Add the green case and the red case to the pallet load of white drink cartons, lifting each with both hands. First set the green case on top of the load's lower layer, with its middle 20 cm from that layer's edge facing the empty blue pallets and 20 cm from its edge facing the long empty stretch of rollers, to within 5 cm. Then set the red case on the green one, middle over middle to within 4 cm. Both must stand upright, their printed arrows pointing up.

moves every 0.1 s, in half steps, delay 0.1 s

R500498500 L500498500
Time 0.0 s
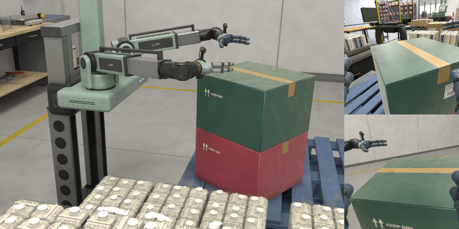C520 R549594677557507582582504442126t500425646i512574647m488574647e498592646 L586594795533507406406512468126t500575645i512426647m488426647e542593847

Lt500502499i500498499m500498499
Lt500510494i500490495m500490495
Lt500519488i500480489m500480489
Lt500523483i500475484m500475484
Lt500518485i500480486m500480486
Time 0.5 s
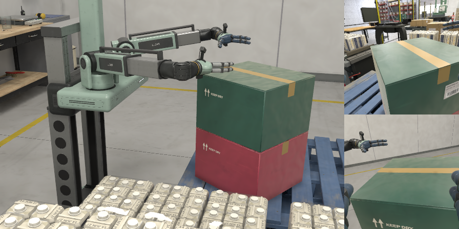C520 R549594677557507582582504442126t500425646i512574647m488574647e498592646 L586594795533507406406512468126t500591635i512409638m488409638e542593847

Lt500511490
hold
hold
hold
Rt500498499i500503499m500503499
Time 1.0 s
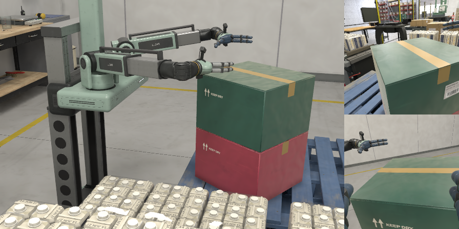C520 R549594677557507582581504442126t500425646i512574647m488574647e498592646 L586594795533507406406512468126t500602626i512398629m488398629e542593847

Rt500490494i500510495m500510495
Rt500481487i500520488m500520488
Rt500477483i500524484m500524484
Rt500481485i500520486m500520486
hold
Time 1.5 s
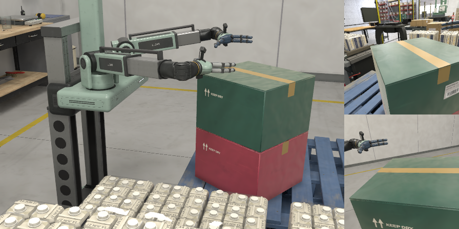C520 R549594677557507582582504442126t500405632i512594635m488594635e498592646 L586594795533507406406512468126t500602626i512398629m488398629e542593847

hold
hold
hold
R500500500505504503500 L504502499500498506500
R502502501511508505500 L511506497500494515500
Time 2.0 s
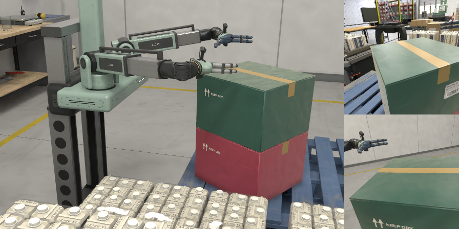C520 R549594677558507582581504442126t500398626i512602629m488602629e498593646 L586594795533507406406512468126t500602626i512398629m488398629e542593847

R504504499520514511500 L520512493499490527500
R507506498526518513500 L526516488499486535500
R507508496531522516500 L531520485499484541500
R507510498533524517500 L533520486499484543500
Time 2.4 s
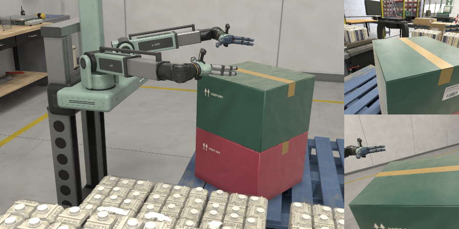C520 R550595676564502577576516437126t500398626i512602629m488602629e495596649 L590597793537512408407498463126t500602626i512398629m488398629e543592845

R507508498535524518500 L535520486498482545500
R507508498537522518500 L535520486498482545500
R507508496537522518500 L535522486498482545500
R507510496537522518500 L535522486499482543500
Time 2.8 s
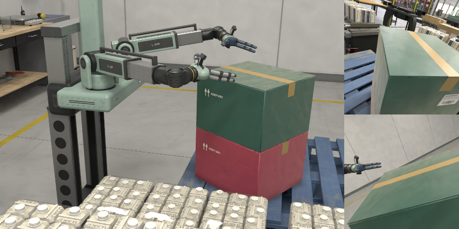C520 R552596676573494568565536433126t500398626i512602629m488602629e490602654 L596601791541521411415474454126t500602626i512398629m488398629e547591841

R507510496537524518500 L535522486499480543500
R507510496537524518500 L533522484499480543500
R507510496537524516500 L533522484498480545500
R505510495535524516500 L533522484498480545500
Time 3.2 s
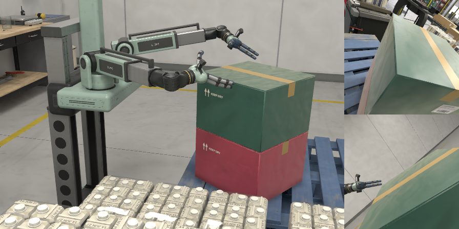C520 R553598674583489555551556435126t500398626i512602629m488602629e486605661 L602605789544531416429454446126t500602626i512398629m488398629e551589837

R505512495535522516500 L533522484499480543500
R505514495535522518500 L533522484499478543500
R505514495537522518500 L533522486497478543500
R505514495537524516500 L533522484497478543500
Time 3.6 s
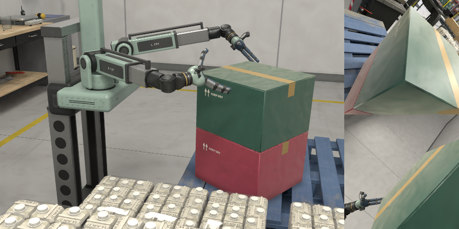C520 R554600673590487542537573443126t500398626i512602629m488602629e483608667 L607609786544542420450438440126t500602626i512398629m488398629e556587833

R503514495535524516500 L533522484497478543500
R503514495535524516500 L531522484499478543500
R505514495535524516500 L531522484499478543500
R507516498536524514500 L529524483499478543500
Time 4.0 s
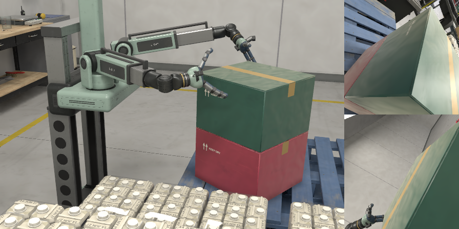C520 R555603672596489527523587456126t500398626i512602629m488602629e480609675 L613613783542551425475427436126t500602626i512398629m488398629e563586828

R509516498536524514500 L531524484499478543500
R508516500536522512500 L531524484499478543500
R512516503538522512500 L531522484499478541500
R514516504537522510500 L529522483499478541500
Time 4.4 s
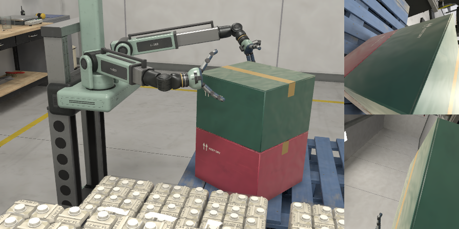C520 R557606671599492512511596473126t500398626i512602629m488602629e479610682 L618618781537561430502424435126t500602626i512398629m488398629e571584824

R515514506535520509500 L527520484500478537500
R515512506531518506500 L523518485499482533500
R513508506526514505500 L518512488500486525500
R511506505518510503500 L512508493499490518500
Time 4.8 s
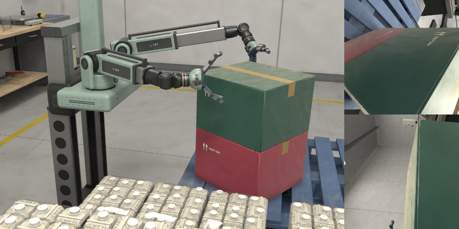C520 R559609672600496500504600491126t500398626i512602629m488602629e480610689 L622621778531568433526426437126t500602626i512398629m488398629e579584820

L507504496
R503500503504502501500 L504502499500496506500
hold
L500498500
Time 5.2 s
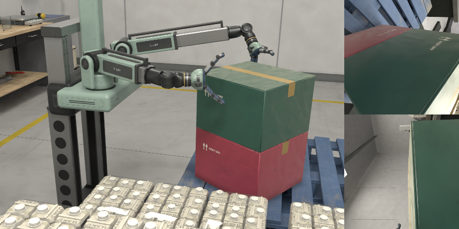C520 R561609672600497496503600497126t500398626i512602629m488602629e480610690 L623623777529570434533428438126t500602626i512398629m488398629e581584819

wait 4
L499496502
R498496501
hold
hold
